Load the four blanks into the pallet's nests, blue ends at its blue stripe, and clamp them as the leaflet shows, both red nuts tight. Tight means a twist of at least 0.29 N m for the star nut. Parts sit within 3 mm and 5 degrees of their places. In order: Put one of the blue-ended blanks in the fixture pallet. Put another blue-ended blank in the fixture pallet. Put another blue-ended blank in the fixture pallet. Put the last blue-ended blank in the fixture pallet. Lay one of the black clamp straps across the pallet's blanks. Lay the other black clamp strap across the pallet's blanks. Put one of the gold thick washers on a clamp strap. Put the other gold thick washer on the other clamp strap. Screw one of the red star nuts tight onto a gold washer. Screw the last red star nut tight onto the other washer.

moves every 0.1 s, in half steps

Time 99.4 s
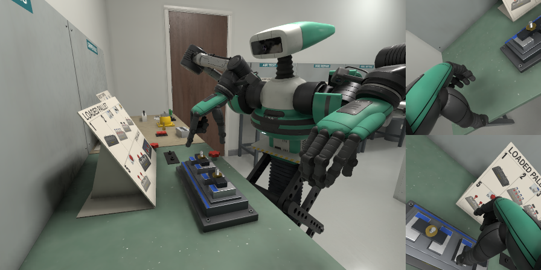C516 R499541391497600499405497469056t515498625i515595627m506543574r490540566l478539559e490482477 L555543335500600501596500528072t515497625i521410625m504409626r487409622l472408608e656524357

R438434600t500510500i500495499e471480617
R430452612t500506500i500493499e471496628
R425470620502500499500t500507500i500495500e474516636
R425484623i500496500e482530638
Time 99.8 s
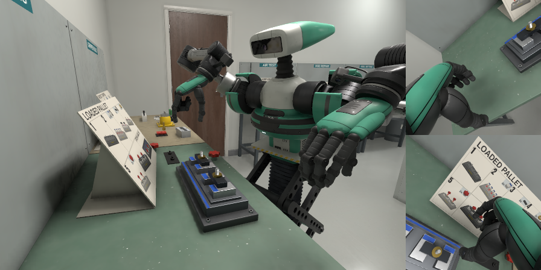C516 R485530413497600498405497469041t515509624i515586625m506543574r490540566l478539559e484481503 L554543335500600501596500528072t515497625i521410625m504409626r487409622l472408608e656523357

R423494624t500504500i500495500e491542637
R423502624503500498500t500501500i500496500e502552635
R425512623t500506500i500492500m500500498r500500499l501500499e511564627
R424522621t500499500i499500500m500501500r500500501l501500500e522574622
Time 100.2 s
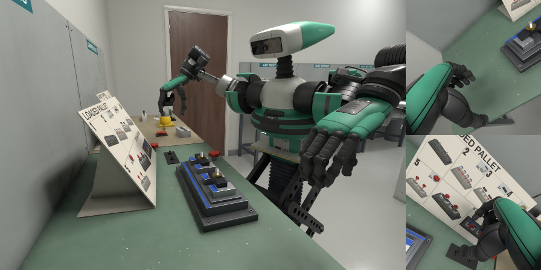C516 R469530439498600499405498469034t515513624i516581625m506543574r490540565l478539559e484492532 L554543335500600501596500528072t515497625i521410625m504409626r487409622l472408608e656524357

R425528620502500499500t500505500i500494500m500500499r501500500e533580612
R426538617t500499500i500501500m500500501r500500501e542586604
R429546615
R432558611t500498500
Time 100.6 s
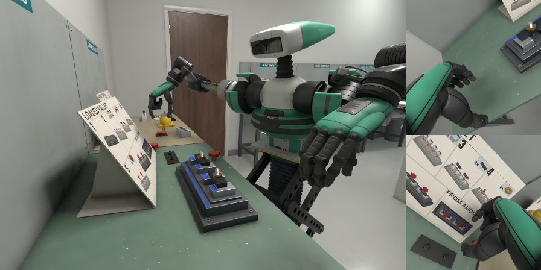C516 R454538463499600499405499469031t515515624i515579625m506543574r490540566l479539559e492509553 L554543335500600501596500528072t515497625i521410625m504409626r487409622l472408608e656523357

R436572604
R441586593
R456592572
R470590548e537536524
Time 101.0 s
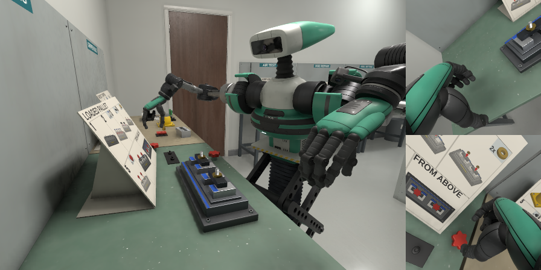C516 R442555482499600500405499469033t515513624i515580625m506543574r490540566l479539559e504523565 L554543335500600501596500528072t515497625i521410625m504409626r487409622l472408608e656523357

R485574524e522524512
R494552509
R498526501
R501512502
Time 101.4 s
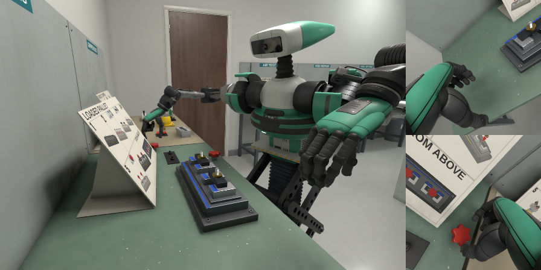C516 R440567485499600500405499469033t515513624i515580625m506543574r490540566l479539559e507526566 L554543335500600501596500528072t515497625i521410625m504409626r487409622l472408608e656523357

R500500500500498500500
hold
R500498500500500500500
R500500500
